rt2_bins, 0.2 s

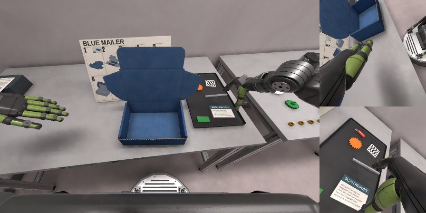R 447 -322 927, 0 0 -100, 100 1 0, 96, tips 15 -11 123, 23 105 125, 6 105 126, -10 39 70, -21 38 62. L 271 415 984, -5 13 -99, -34 93 14, 29, tips 55 -104 74, 27 -143 97, 4 -153 102, -17 -145 98, -40 -122 85. Base. Head 0 52. Camera 95 0 1314, 62 0 -79, 0 -100 0

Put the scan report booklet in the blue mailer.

0 127 129 121 128 128 128 8 128 128 128 128 125 128 128 128 128 128 128 128 128 128 128 128 128 128 128 128 128 178 128 128 128 128 128 128 128 128 128 128 128 128 128 128 128 128 128 128 128 128
